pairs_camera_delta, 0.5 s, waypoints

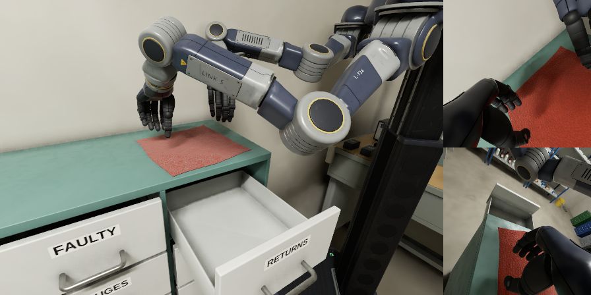R 12 -99 671, -2 91 42, 17 41 -89, 42, tips 15 18 125, 21 75 125, 4 76 125, -12 76 122, -28 78 110. L -148 -49 587, -3 90 42, 47 39 -79, 42, tips 15 -18 124, 21 -75 126, 4 -75 125, -12 -76 122, -28 -78 109. Camera 1285, 3 -91 -42

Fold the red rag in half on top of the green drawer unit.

R: position x=-8 y=+19 z=-6 rotation rx=+0.1 ry=-9.0 rz=-4.1 grip=+1 thumb thumb_x=+0 thumb_y=+0 thumb_z=+0 index index_x=+0 index_y=+0 index_z=+1 middle middle_x=+0 middle_y=+0 middle_z=+0 ring ring_x=+0 ring_y=+0 ring_z=+0 little little_x=+0 little_y=+0 little_z=+0 | L: position x=+0 y=+0 z=+0 rotation rx=+0.0 ry=+0.0 rz=-0.1 grip=+1 thumb thumb_x=+0 thumb_y=+0 thumb_z=+0 index index_x=+0 index_y=+0 index_z=+0 middle middle_x=+0 middle_y=+0 middle_z=+0 ring ring_x=+0 ring_y=+0 ring_z=+0 little little_x=+0 little_y=+0 little_z=+0
